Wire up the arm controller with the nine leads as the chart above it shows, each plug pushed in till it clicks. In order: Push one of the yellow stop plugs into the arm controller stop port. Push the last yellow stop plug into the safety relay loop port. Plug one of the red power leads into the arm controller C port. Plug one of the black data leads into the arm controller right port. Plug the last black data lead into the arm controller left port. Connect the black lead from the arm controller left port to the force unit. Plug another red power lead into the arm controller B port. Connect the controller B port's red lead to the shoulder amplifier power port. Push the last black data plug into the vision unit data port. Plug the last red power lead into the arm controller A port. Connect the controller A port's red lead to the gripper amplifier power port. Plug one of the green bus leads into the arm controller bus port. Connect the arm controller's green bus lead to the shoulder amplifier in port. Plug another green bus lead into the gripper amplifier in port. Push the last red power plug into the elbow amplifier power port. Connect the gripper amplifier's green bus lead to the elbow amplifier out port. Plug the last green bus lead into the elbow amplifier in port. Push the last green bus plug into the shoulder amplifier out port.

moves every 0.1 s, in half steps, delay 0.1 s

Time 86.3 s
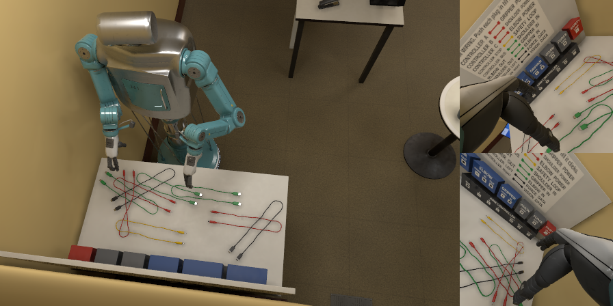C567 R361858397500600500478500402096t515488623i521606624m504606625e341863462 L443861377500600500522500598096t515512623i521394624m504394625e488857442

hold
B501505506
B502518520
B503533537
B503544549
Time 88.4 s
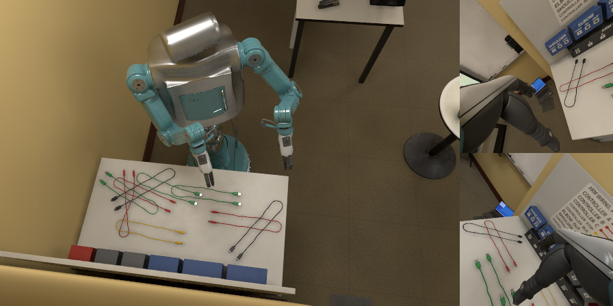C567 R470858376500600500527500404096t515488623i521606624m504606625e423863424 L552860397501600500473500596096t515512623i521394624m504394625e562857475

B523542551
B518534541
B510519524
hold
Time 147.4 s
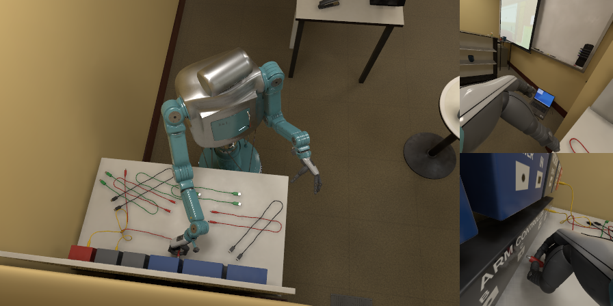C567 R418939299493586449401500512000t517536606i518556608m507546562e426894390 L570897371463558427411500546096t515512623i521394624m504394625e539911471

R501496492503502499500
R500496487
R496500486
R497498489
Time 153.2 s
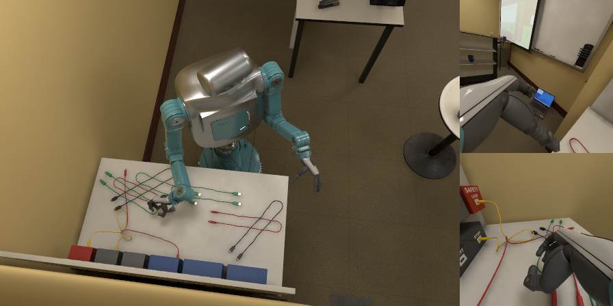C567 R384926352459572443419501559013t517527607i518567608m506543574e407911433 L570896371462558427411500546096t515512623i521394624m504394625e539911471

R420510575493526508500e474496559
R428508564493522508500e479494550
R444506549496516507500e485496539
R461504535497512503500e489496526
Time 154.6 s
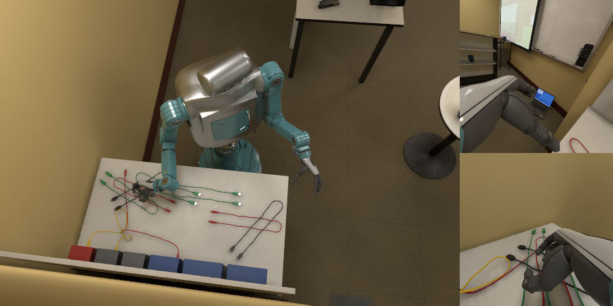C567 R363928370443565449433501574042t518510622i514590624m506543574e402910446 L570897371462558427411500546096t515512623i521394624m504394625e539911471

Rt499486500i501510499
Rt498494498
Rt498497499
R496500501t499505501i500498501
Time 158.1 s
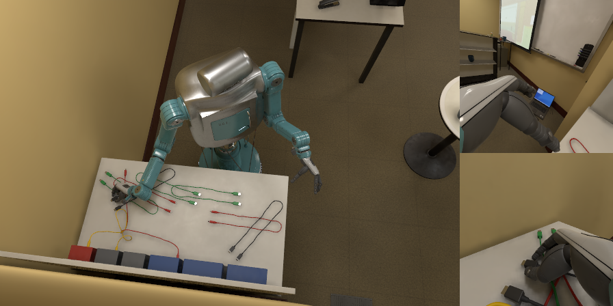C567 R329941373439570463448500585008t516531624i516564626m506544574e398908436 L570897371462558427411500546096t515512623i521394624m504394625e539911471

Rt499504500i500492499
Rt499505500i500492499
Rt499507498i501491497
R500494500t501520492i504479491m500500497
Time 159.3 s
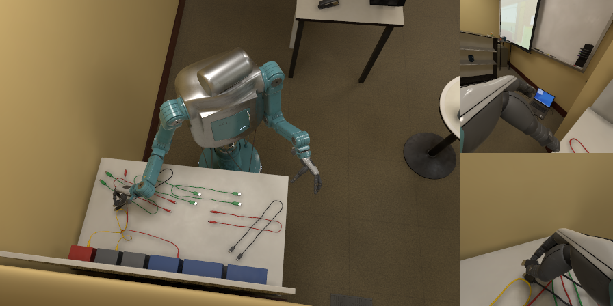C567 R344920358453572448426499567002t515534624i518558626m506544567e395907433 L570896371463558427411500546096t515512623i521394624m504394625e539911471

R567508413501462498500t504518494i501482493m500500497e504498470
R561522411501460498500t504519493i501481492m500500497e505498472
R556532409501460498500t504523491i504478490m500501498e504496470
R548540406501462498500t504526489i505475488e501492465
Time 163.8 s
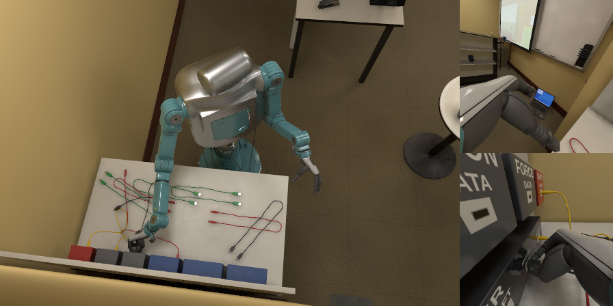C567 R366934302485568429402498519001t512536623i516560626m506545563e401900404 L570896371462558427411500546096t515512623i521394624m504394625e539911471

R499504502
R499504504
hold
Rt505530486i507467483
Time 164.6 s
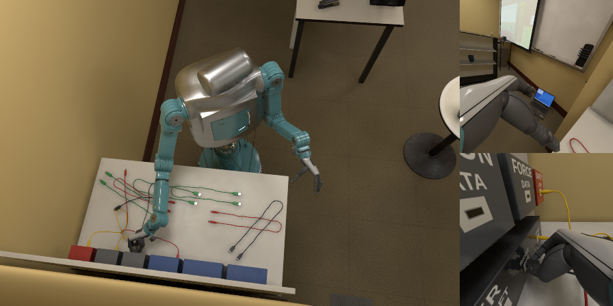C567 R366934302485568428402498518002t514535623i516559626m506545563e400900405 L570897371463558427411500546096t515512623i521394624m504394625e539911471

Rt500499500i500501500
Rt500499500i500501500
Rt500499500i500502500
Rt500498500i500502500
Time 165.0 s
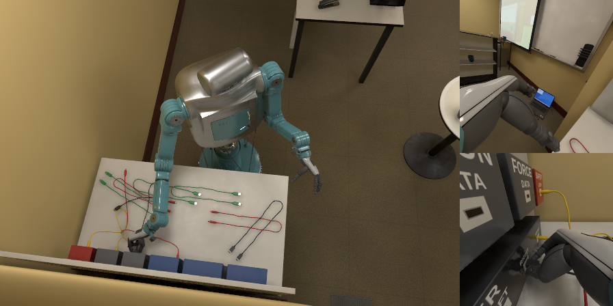C567 R366934302485568428402498519006t514533624i515562626m506545563e400900405 L570897371462558427411500546096t515512623i521394624m504394625e539911471

Rt501493500i500507500m500499503
Rt501490500i499508499m500498504
Rt501493501i499506500m500499508
Ri500502500m500500505
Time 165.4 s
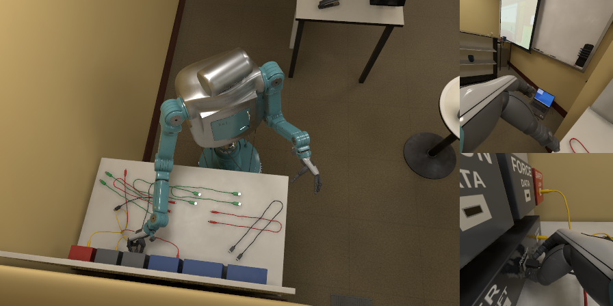C567 R366934303485568428402498519017t514524624i515569625m506543567e401900405 L570896371463558427411500546096t515512623i521394624m504394625e539911471

Rm500500503
Rm500500502
Rt501501500m500500502
Rm500500502
R502498507m500500502
R504490527m500500502
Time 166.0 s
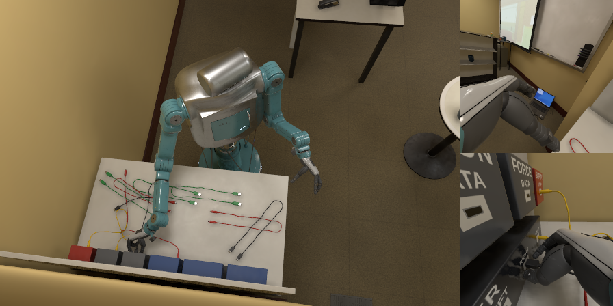C567 R366934303485568428402498519017t515524625i515569626m506543572e400901406 L570897371463558427411500546096t515512623i521394624m504394625e539911471

R507480549m500500502e482518549
R513466568m500500502
R525458576501502498500
R547456575501504498500
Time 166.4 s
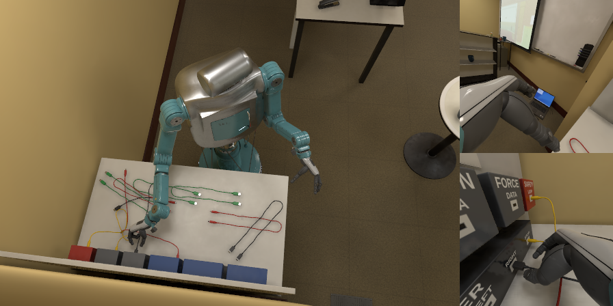C567 R369928316485568428402499519017t515524625i515569626m507543574e398905418 L570896371462558427411500546096t515512623i521394624m504394625e539911471

R566458566503504499500e521518545
R583466553503504499500e531516527
R590474539501504498500e542514512
R584482526e546512503
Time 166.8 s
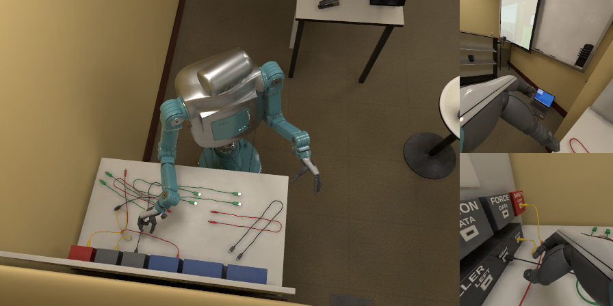C567 R385920328484569429402500522017t515524625i515569626m507543574e404909425 L570896371463558427411500546096t515512623i521394624m504394625e539911471

R572486518501502498500e539508498
R555490512
R537494508
hold
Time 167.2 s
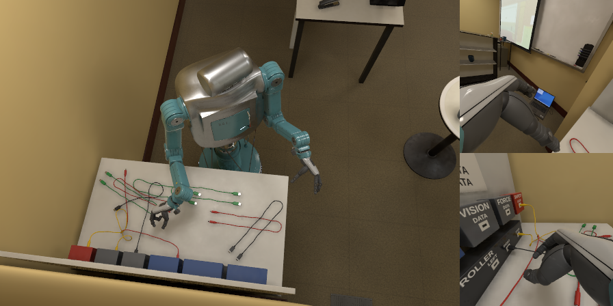C567 R397918331484569429403500523017t515524625i515569626m507543574e410910425 L570897371463558427411500546096t515512623i521394624m504394625e539911471

hold
R500500500
hold
B501502500
B505509500
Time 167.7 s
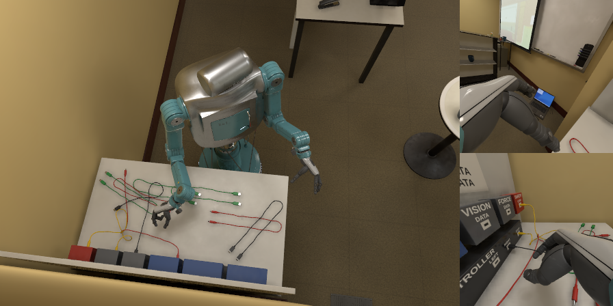C567 R398918332484569430403501523017t515524625i515569626m507543574e411910425 L570896371463558427411500546096t515512623i521394624m504394625e539911471

B512519500
B518530500
B524540500
B528547500
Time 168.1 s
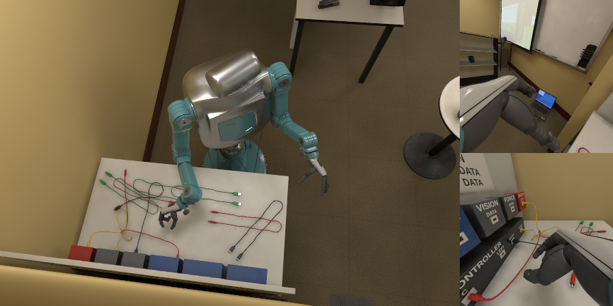C567 R412918329484569430403501522017t515524625i515569626m507543574e425910423 L584896369463558427411500546096t515512623i521394624m504394625e554911469

B531551501
B532552501
B531551500
B529548500
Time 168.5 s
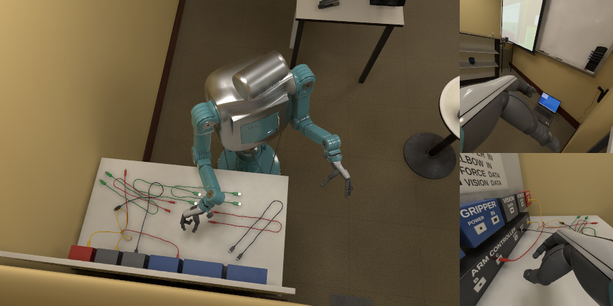C567 R439918325484569430403500522017t515524625i515569626m507543574e452910419 L611897365463558427411500546096t515512623i521394624m504394625e580911465

B525542500
R498500499 B520534500
B514524500
B508513500
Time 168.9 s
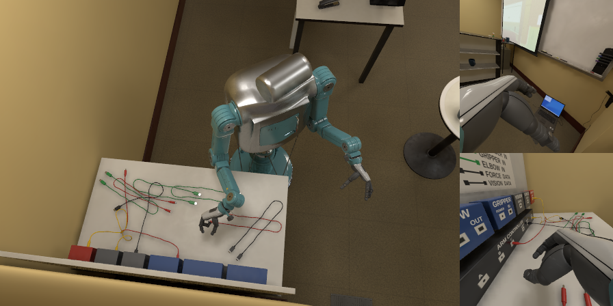C567 R458918322484569430403500522017t515524625i515569626m507543574e470910416 L630897362462558427411500546096t515512623i521394624m504394625e598911462

hold
hold
hold
hold
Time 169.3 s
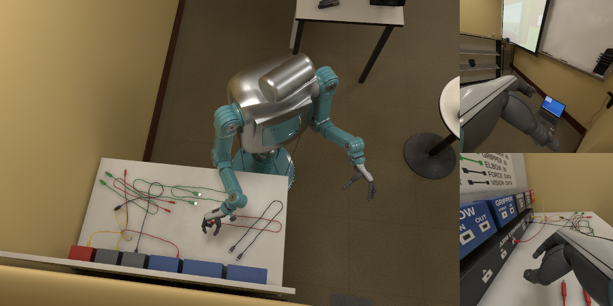C567 R458918322484569430403501522017t515524625i515569626m507543574e471910416 L630896362463558427411500546096t515512623i521394624m504394625e599911462

hold
hold
hold
R518504496t500499500i500501500
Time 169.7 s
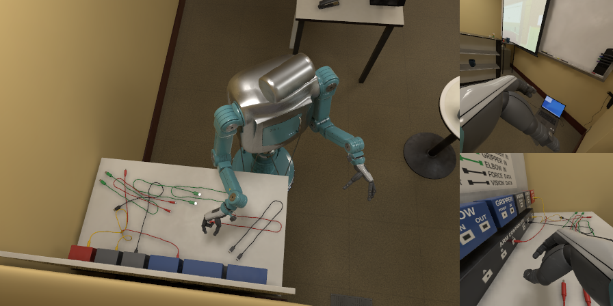C567 R458918322484569429403501522017t515524625i515569626m507543574e471910416 L630896362463558427411500546096t515512623i521394624m504394625e599911462

R540510492500502500500
R561518487
R575524483502504501500
R585530480503504499500
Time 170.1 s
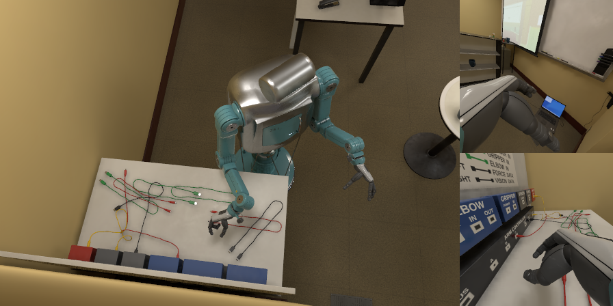C567 R470921320483569430403500524018t515523625i515570626m507543574e480910412 L630896362463558427411500546096t515512623i521394624m504394625e599911462

R585534478503504499500e555490468
R567538476
R544542475502502501500
R523540480
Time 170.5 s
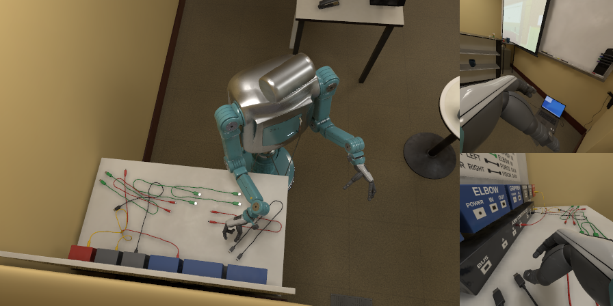C567 R484929315481570432404500527018t515523625i515570626m507543574e490908406 L630896362463558427411500546096t515512623i521394624m504394625e599911462

R505532485
R499518491
hold
hold
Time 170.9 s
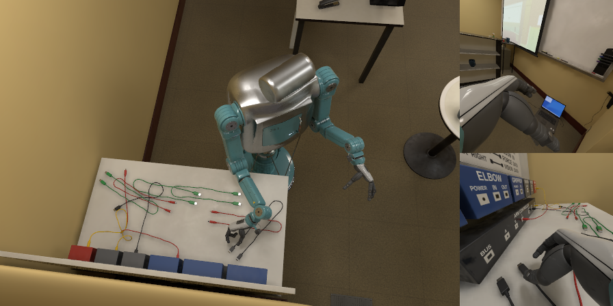C567 R485934313481571432404500527018t515523625i515570626m507543574e491907405 L630897362463558427411500546096t515512623i521394624m504394625e599911462

hold
R493508483
R490518467500502500500
R491528470
R495534484
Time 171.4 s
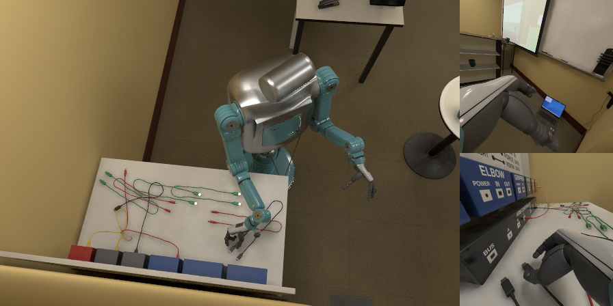C567 R484937308480571432404500528018t515523625i515570626m507543574e492906401 L630897362463558427411500546096t515512623i521394624m504394625e599911462

R497530495
R500522500
R500512500
R500508500
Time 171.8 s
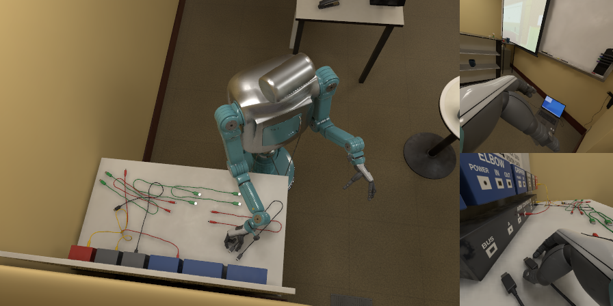C567 R483941307480570432404500528018t516524625i516570626m507543574e492905400 L630896362463558427411500546096t515512623i521394624m504394625e599911462

hold
Rt498499500
Rt498503500i499496500
Rt498505500i499494500
Rt499505500
Rt499506499i500492499
Rt499505500i500492499
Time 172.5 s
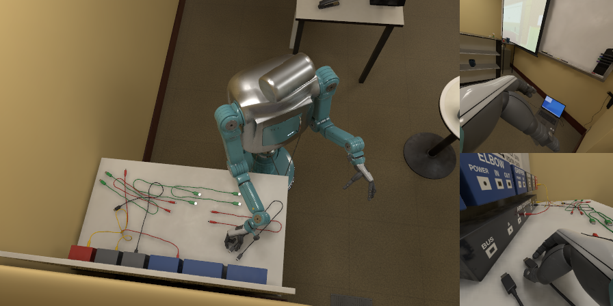C567 R483941307480570432404499528013t516527625i515568626m507543574e492905400 L630896362463558427411500546096t515512623i521394624m504394625e599911462

Rt499505500i500492499
Ri500493500
Rt499505500i501494500
Rt499506498i501493498
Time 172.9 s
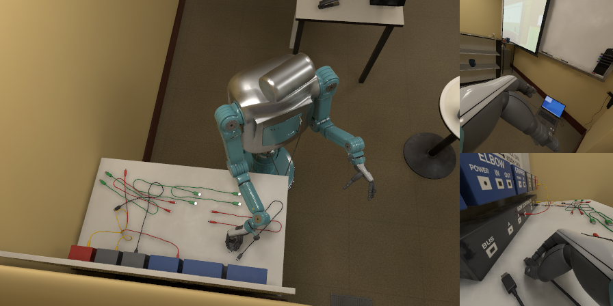C567 R483941307480570432404500528007t516531625i516562626m507543574e492905400 L630896362463558427411500546096t515512623i521394624m504394625e599911462

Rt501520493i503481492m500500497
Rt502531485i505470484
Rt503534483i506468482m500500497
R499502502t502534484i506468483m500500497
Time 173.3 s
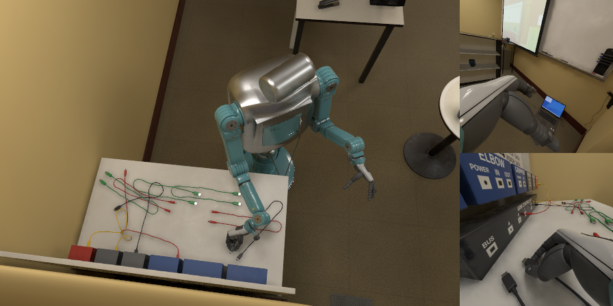C567 R483941307480570432404500527002t517534624i516559625m507543572e492905400 L630896362463558427411500546096t515512623i521394624m504394625e599911462

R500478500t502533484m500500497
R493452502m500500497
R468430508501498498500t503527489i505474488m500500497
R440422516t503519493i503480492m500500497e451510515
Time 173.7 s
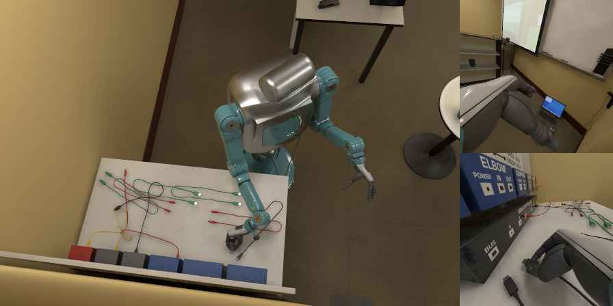C567 R482935307481571432404500527002t515535624i516559625m507544569e490906401 L630897362463558427411500546096t515512623i521394624m504394625e599911462

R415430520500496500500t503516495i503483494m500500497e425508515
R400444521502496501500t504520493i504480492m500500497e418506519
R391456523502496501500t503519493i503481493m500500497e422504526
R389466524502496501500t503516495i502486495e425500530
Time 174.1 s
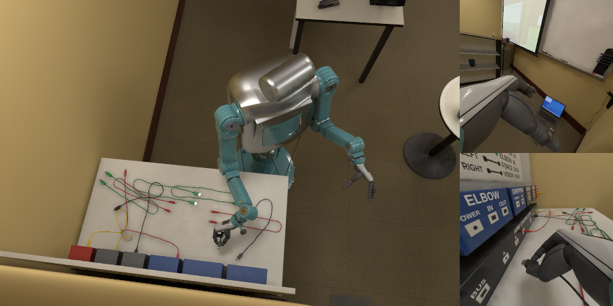C567 R463921312483572432403501525002t515534624i517559625m507544565e474908405 L630897362463558427411500546096t515512623i521394624m504394625e599911462

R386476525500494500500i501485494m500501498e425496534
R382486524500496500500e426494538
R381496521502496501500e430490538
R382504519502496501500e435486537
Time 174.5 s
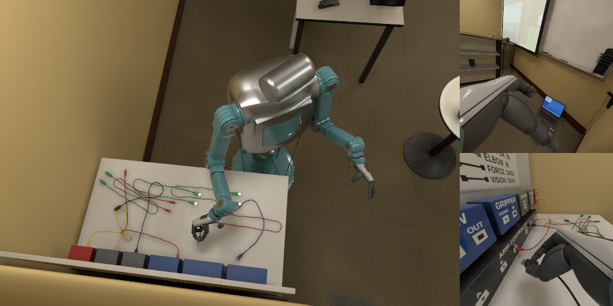C567 R439917317486572432402501521003t516534624i516559625m507545563e458906413 L630897362463558427411500546096t515512623i521394624m504394625e599911462

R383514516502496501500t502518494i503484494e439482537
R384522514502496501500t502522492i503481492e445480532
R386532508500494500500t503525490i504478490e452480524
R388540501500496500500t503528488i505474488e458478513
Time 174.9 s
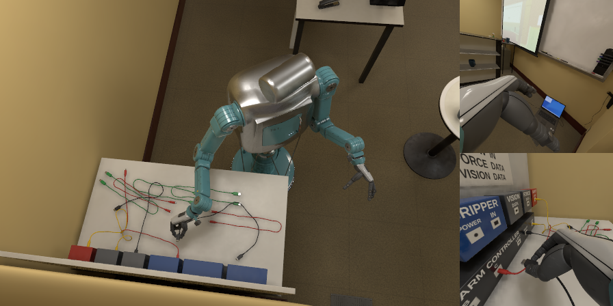C567 R414920320489573433401500517003t516534624i516559625m507545563e446902419 L630896362463558427411500546096t515512623i521394624m504394625e599911462

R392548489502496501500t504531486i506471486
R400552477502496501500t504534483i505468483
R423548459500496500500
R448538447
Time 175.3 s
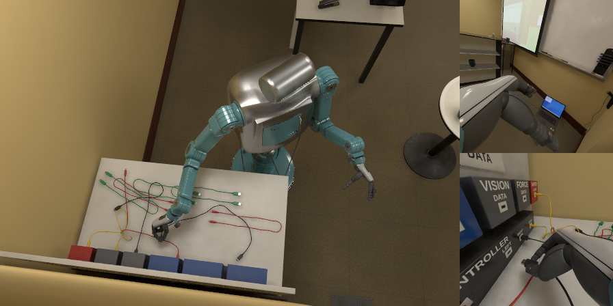C567 R392930316491574433401501514002t517535624i516559625m507545563e440897414 L630896362463558427411500546096t515512623i521394624m504394625e599911462

R471524448t504533484i506468483
R487510456
R498502474
Rt504530486i506471485
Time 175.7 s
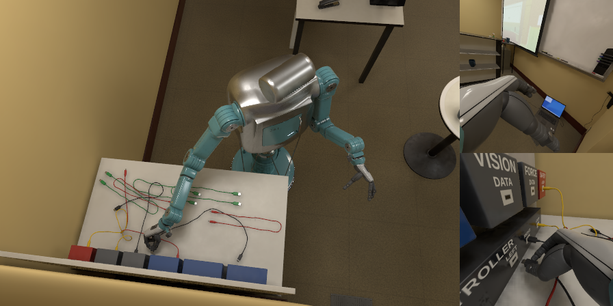C567 R386934306492573433401501513002t517535624i516559625m507545563e440893403 L630897362463558427411500546096t515512623i521394624m504394625e599911462

Rt502523490i504477490m500501499
Rt502516494i503484494
Rt501515495i502485495
Rt502515495
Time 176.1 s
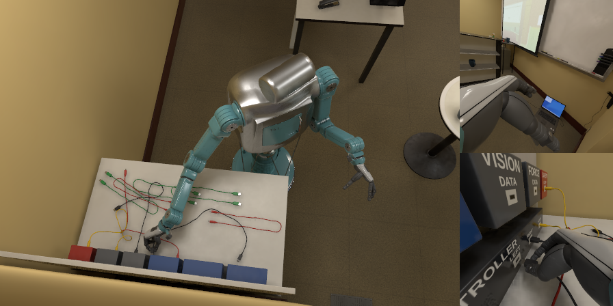C567 R386934306491573433401500513003t517534624i518559625m507546562e441893403 L630896362463558427411500546096t515512623i521394624m504394625e599911462

Rm500500501
hold
R500500500500498500500
R499498496502498507500
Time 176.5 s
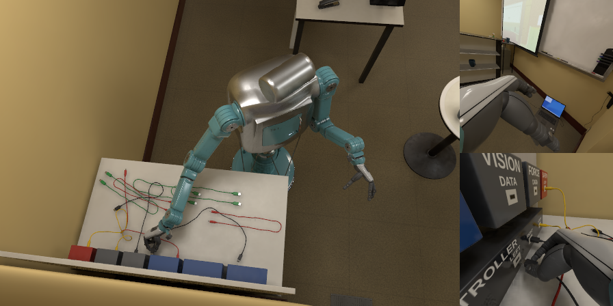C567 R386934306492573433401500513003t517534624i516559625m507546562e440893403 L630896362463558427411500546096t515512623i521394624m504394625e599911462

R501496492502498513500
R500498487501498511500
R499500485501500504500
R499498485
